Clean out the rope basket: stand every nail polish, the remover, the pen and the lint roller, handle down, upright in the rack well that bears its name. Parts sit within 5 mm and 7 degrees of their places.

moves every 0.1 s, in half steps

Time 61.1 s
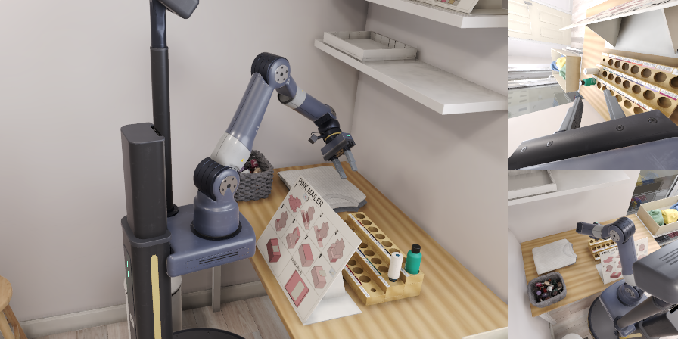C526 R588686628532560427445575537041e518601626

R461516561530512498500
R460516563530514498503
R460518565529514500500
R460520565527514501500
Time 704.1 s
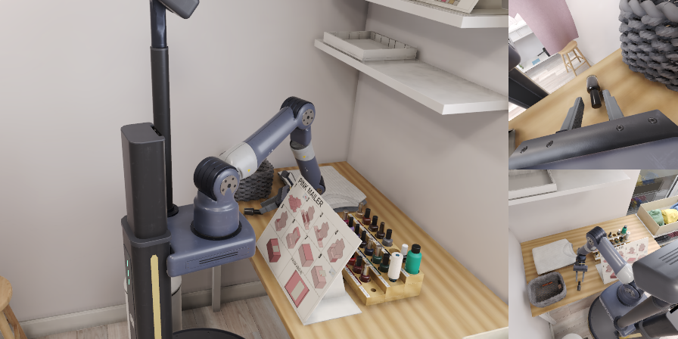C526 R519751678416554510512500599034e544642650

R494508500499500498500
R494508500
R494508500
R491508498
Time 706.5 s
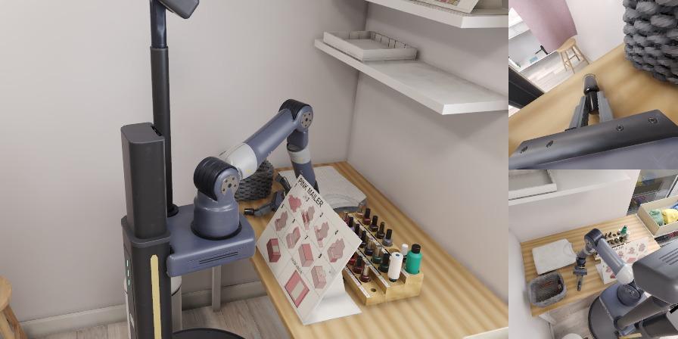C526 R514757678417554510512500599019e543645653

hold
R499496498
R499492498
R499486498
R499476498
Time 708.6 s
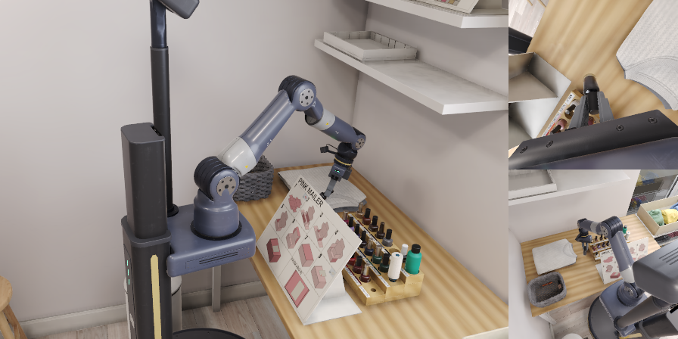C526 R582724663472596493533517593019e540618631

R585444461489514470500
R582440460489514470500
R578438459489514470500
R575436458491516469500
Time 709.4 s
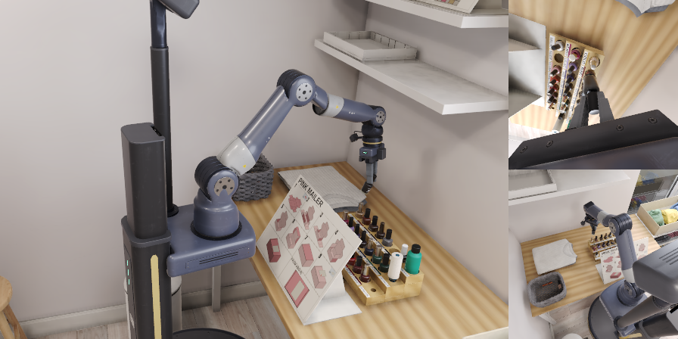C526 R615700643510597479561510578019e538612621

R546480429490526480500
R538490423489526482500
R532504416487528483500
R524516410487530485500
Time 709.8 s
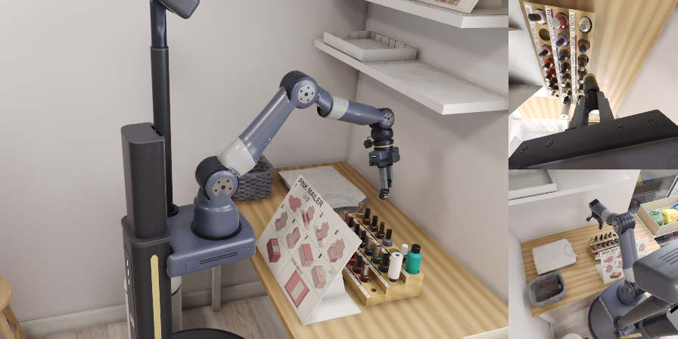C526 R624698627518593468577507564019e540612617

R517526406488530487500
R511534406488530489500
R504538405488530489500
R501540410490526488500
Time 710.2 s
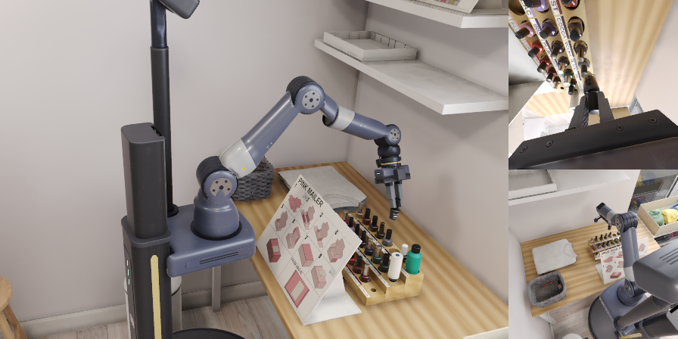C526 R627706606517588456590504543019e545614612

R501538429493520490500
R497540447494516493500
R497540468495510497500
R498540484498504499500
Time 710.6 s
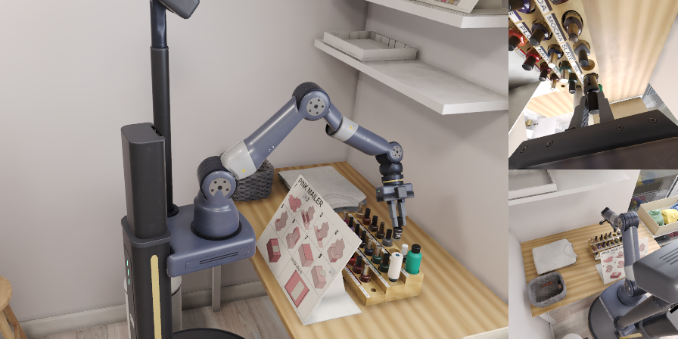C526 R627715594516585450595501532019e549618608

R498536494
R497532497
R498522499
R498512499
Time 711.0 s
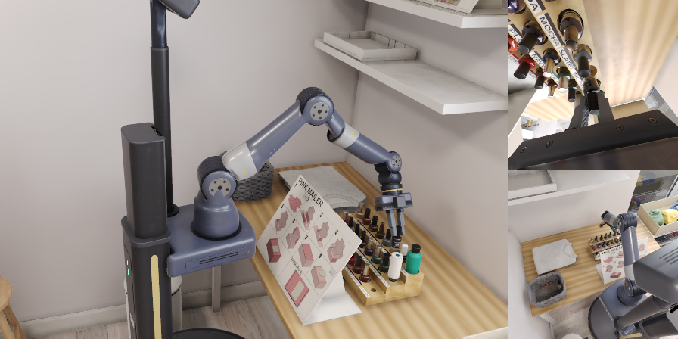C526 R627722593516585450595501531019e552621609

R498504501
hold
R498498501499500498500
hold
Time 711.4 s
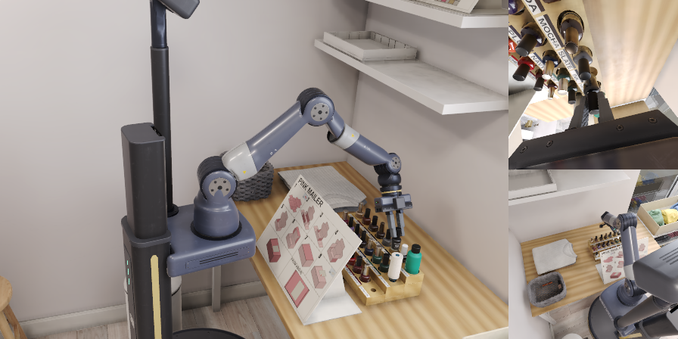C526 R627723593517585450595500532019e552622609

hold
hold
R499500498
R499502498
R500506500
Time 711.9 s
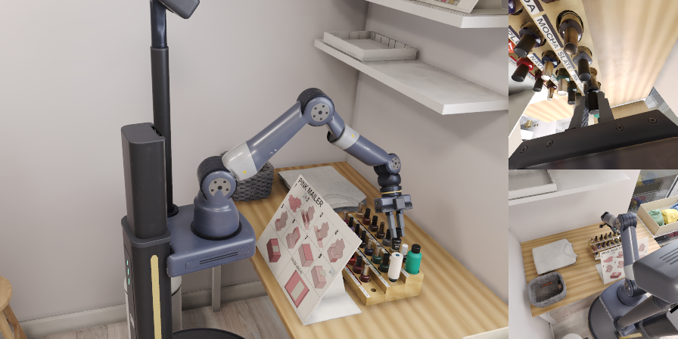C526 R628723593517585450595500532019e552622609

R500508500
R500508500
R498508501502500499500
R498510499
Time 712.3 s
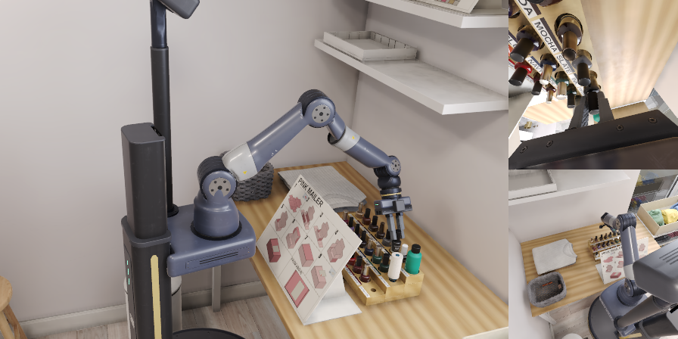C526 R628726593517585450595500531019e553623609

R498510499
R498508499
R500508500
R499508498
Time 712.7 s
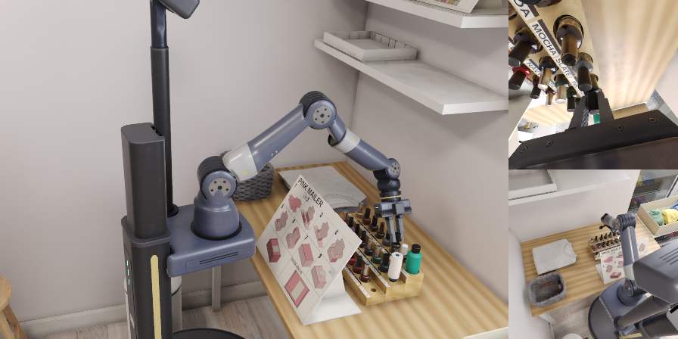C526 R628728593517585450595500531019e554624609

R498508499
R498508499
R498510501
R498510501
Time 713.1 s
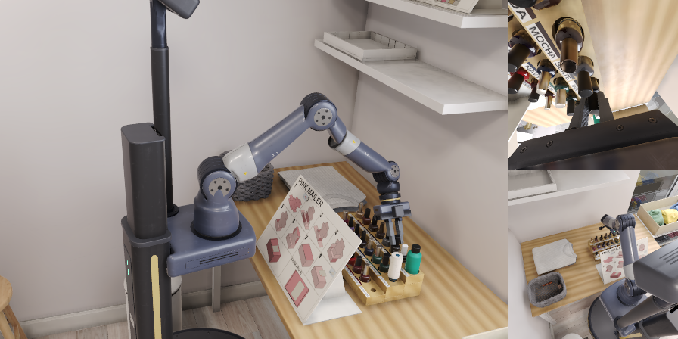C526 R628731593517585450595500532019e555626609

R498508499
R498498499
hold
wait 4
R499498498500500500515
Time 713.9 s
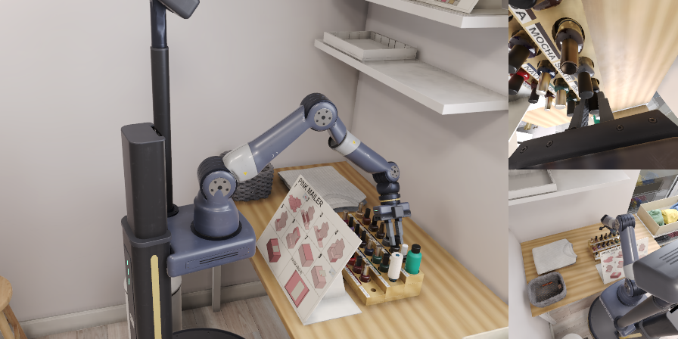C526 R628731593517585450595500532019e555626609

R499498498500500500509
hold
hold
hold
R498496501
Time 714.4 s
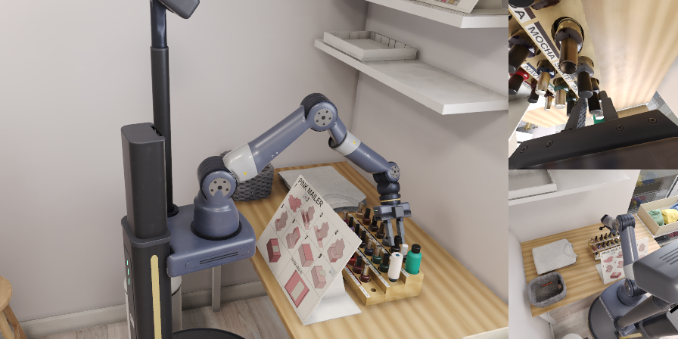C526 R628731593517585450595500532028e555626609

R498492501
R497484503
R495476505
R494464508
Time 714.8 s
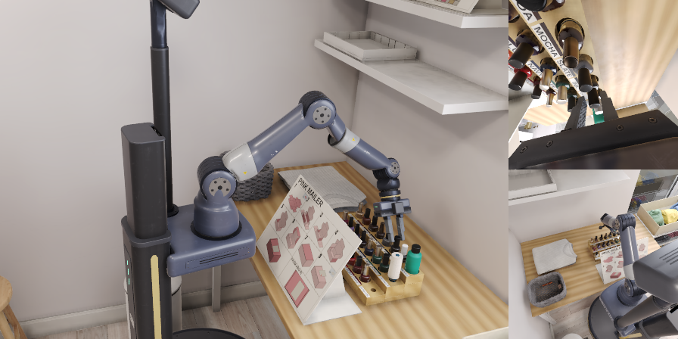C526 R627727594517585450595500532028e554624609

R496454507
R496448507
R495446505
R497454505
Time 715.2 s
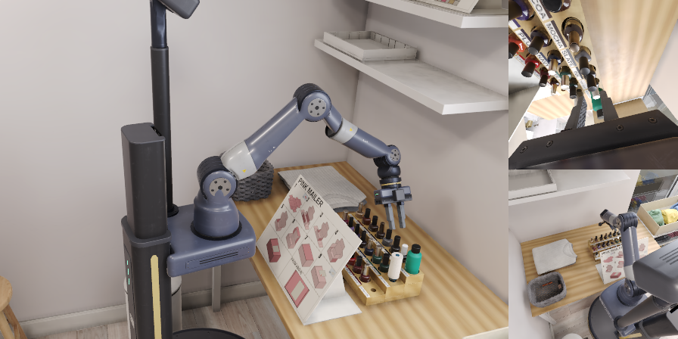C526 R627716596517585450595500532028e549619609

R497470503
R498484501
hold
hold
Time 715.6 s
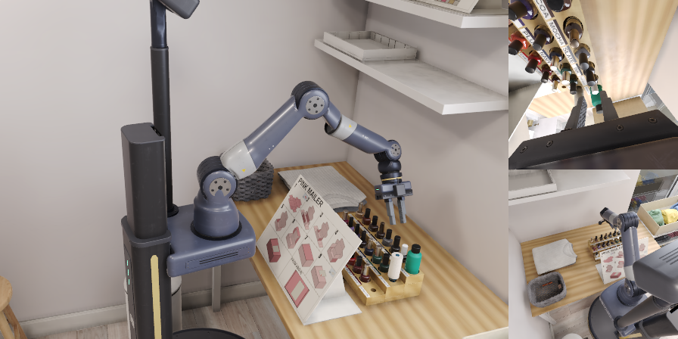C526 R627713596517585450595500532028e548617609

R497500505499496502500
R497498511497492505500
R496498522498486509500
R495498533497480511500
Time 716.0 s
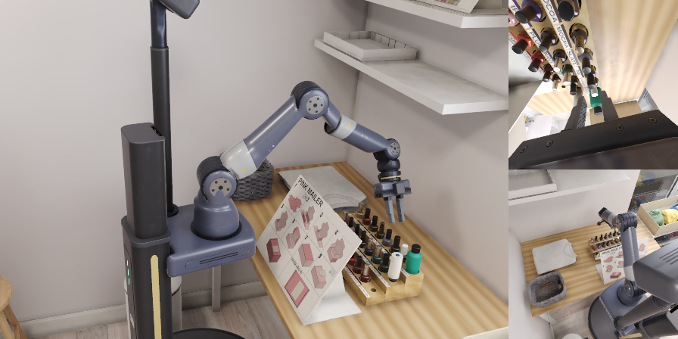C526 R626713600516585450592505539028e548617611

R491496542496474516500
R490496546495470518500
R489496549495468518500
R489498549495468518500
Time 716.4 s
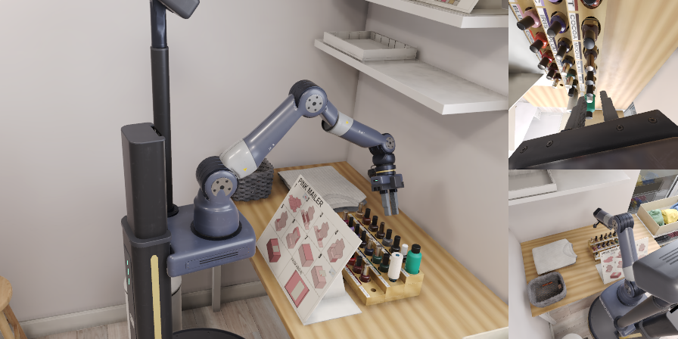C526 R625712611517585451579519559028e547618616

R487496548495468518500
R485496548495468518500
R487496548497470518500
R485496548495470518500
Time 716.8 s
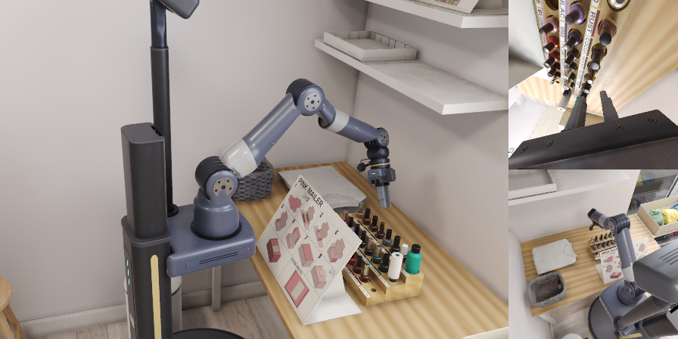C526 R622712620517586451562529573028e545618621

R484496546495468518500
R482498547495468518500
R482498547495468518500
R482496545495468518503
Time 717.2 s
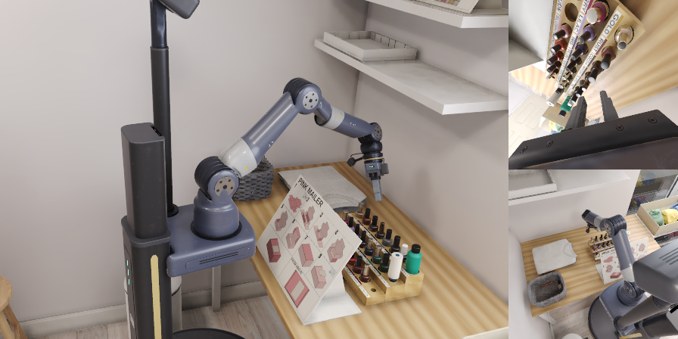C526 R618712632517586451534541584028e544619626

R480496545495468518500
R479496543495470518500
R479496543495470518496
R477496544495468518500
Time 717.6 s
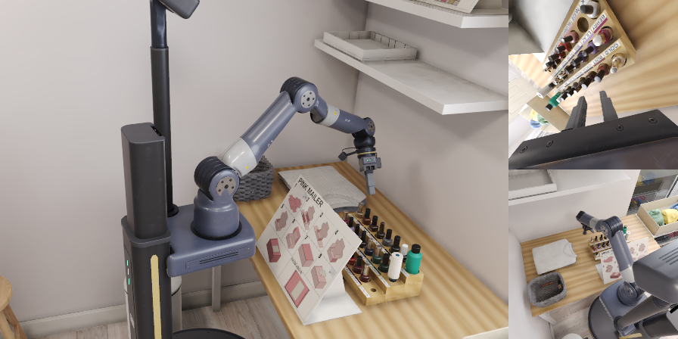C526 R614711643516586452507548587027e542620631

R477496542495468518500
R475496543495468518500
R475496543495468518500
R474496541495470518500
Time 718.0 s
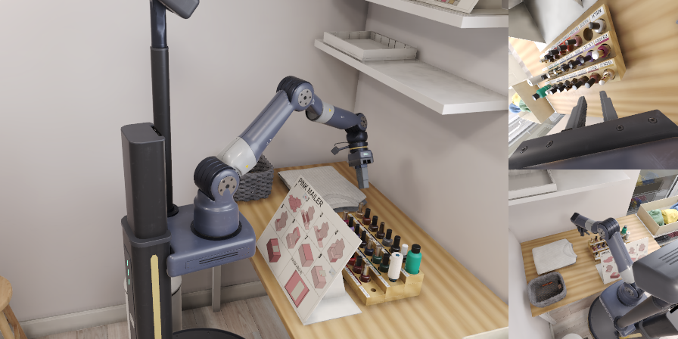C526 R609711651516586452483551584027e539621636

R472496541495470518503
R472496541495468518500
R472496539495468518497
R472496539495468518495
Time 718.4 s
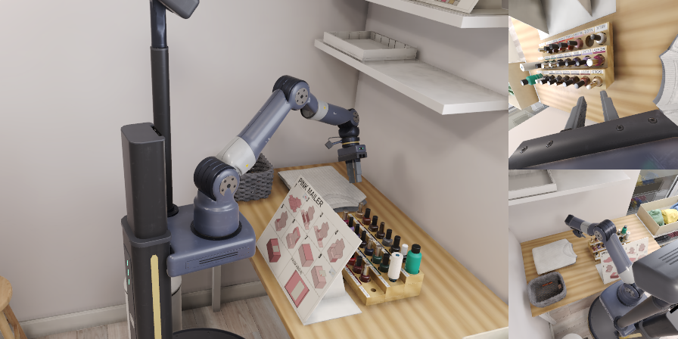C526 R603710662516586452453549573025e536621640

R469496538495468518500
R467496538495468518500
R469496536495470518500
R469496536495470518500
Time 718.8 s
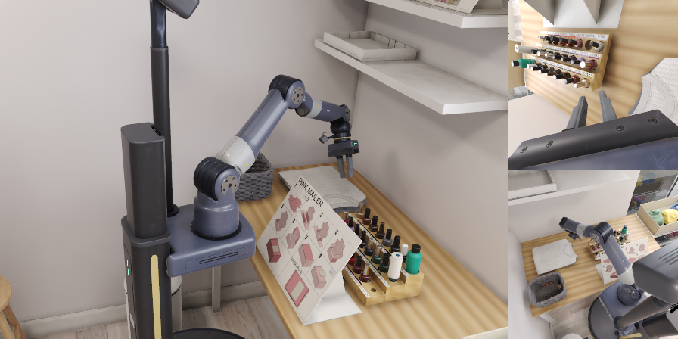C526 R596709670515586452430544557025e533622645

R467496537495468518500
R464496535495468518500
R466494533495470518500
R466494533495468518500
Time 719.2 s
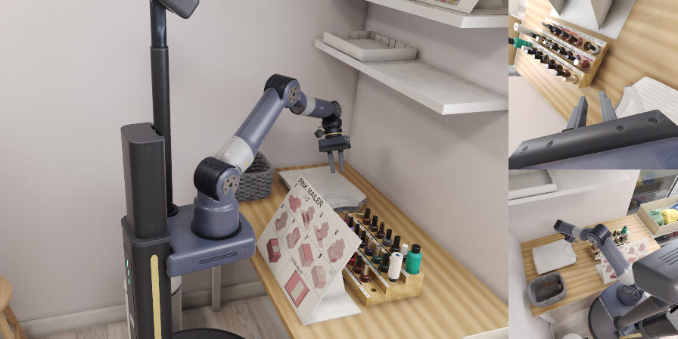C526 R589709679515586452414535536025e530623649

R464496533495468518500
R463496531495470518500
R461496532495468518500
R461498530495468518503
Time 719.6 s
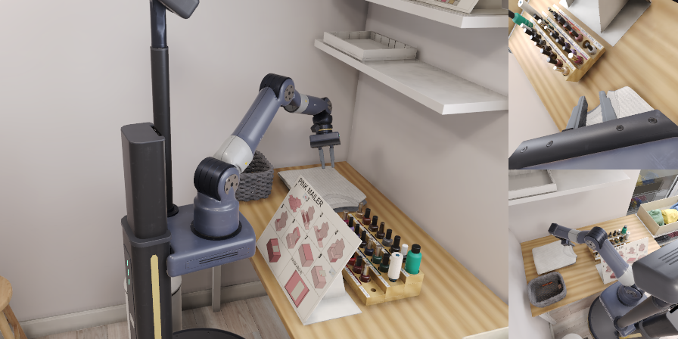C526 R581708686515586452403523512025e526623652

R461498530492468517500
R463498529492470517497
R462498527495470518500
R460500528495468518500
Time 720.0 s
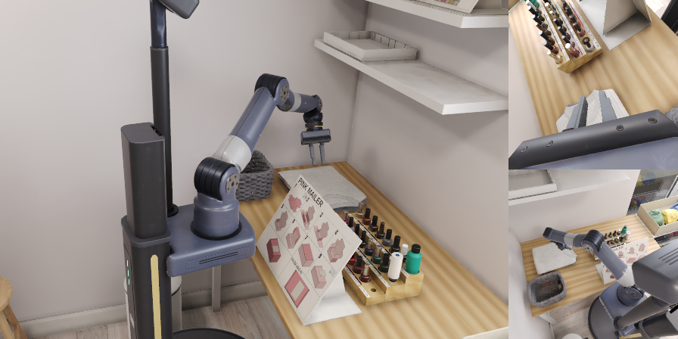C526 R572708693515586451401510487024e522625656

R460500528493468519500
R462500527493470519500
R462502526495470518500
R459502524493468519503
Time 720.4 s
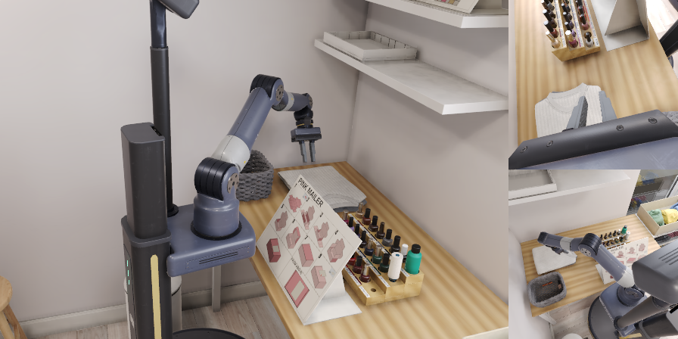C526 R565709699515585450406497467024e518626660

R459502524493468519500
R460504526495470518496
R457506525493470519500
R457506523493470519500
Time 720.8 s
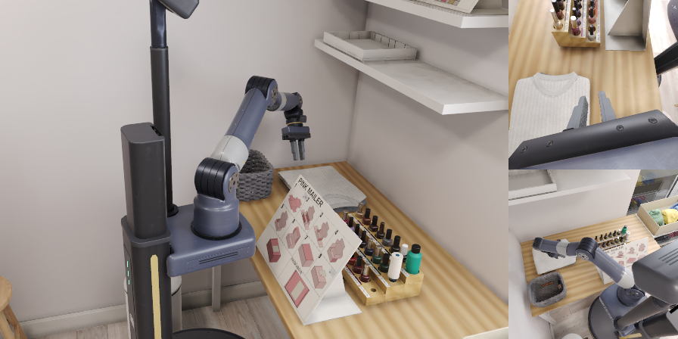C526 R554710706515584448420480444023e514629664

R458508520493470519500
R456508521493468519500
R456510521493470519500
R456510521493470519500
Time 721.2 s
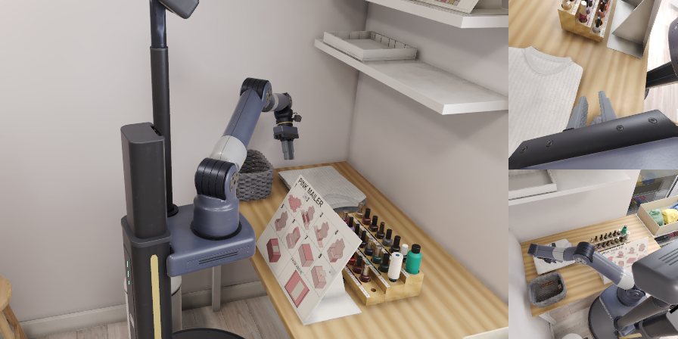C526 R545713711515583447439466429023e509632668

R457512518491470519500
R455514519491470519500
R455514519493470519500
R456512515493470519500
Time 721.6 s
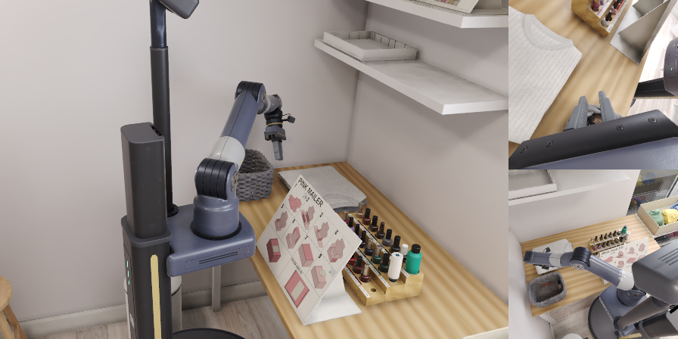C526 R537715715516582445460455420023e504636672

R456514513491468519500
R454514513491470519500
R452514514491470519500
R453514511491470519500
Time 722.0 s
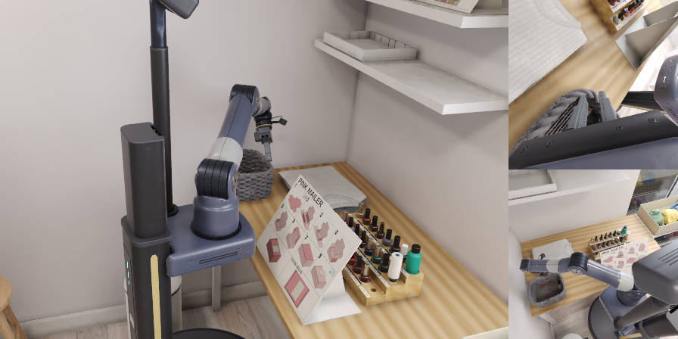C526 R525719719517580443490444418023e499640675

R455514511491470519500
R457516508493472519500
R460520507492474517500
R469522507494478514500
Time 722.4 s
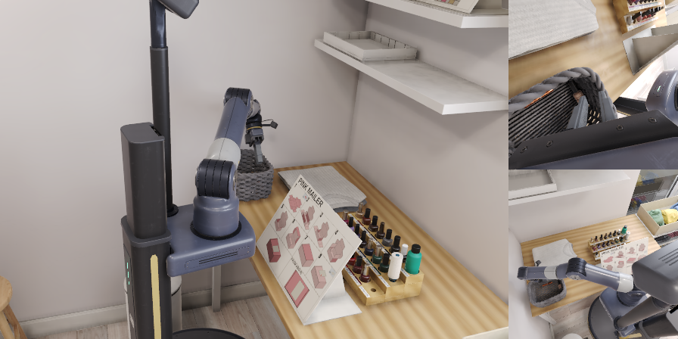C526 R517723721519579442512440421023e494643678

R477530507495484512500
R487536504496488509500
R496544501497492505500
R502548501
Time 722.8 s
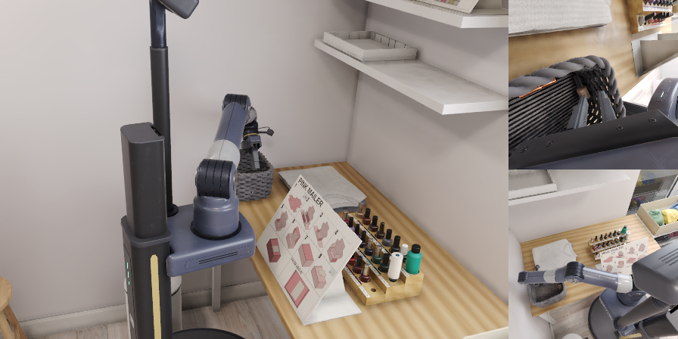C526 R514732723519578441524438425023e493650680

R508550500
R511552501
R511548501
R508540500
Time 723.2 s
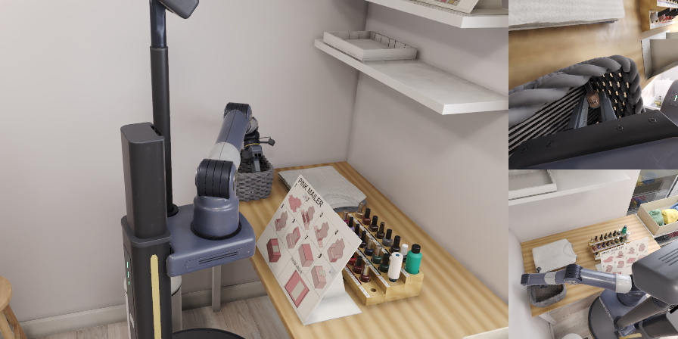C526 R516743723519578441524438425023e494659682

R506526498
R504516499
R502506499
hold
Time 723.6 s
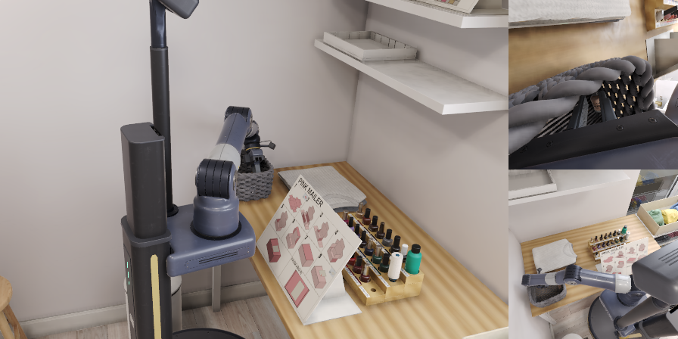C526 R517747723519579441524438425023e494662683

hold
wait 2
R501502496
R502504493501498502500
R502506491
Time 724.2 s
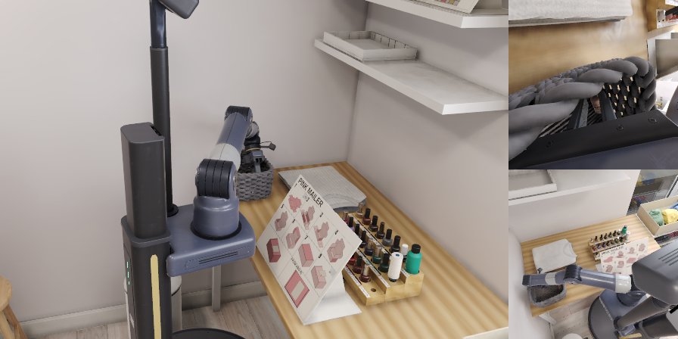C526 R517747723519579441525438425023e495662683

R501506489500500500500
R502506491
R502506491
R502508491
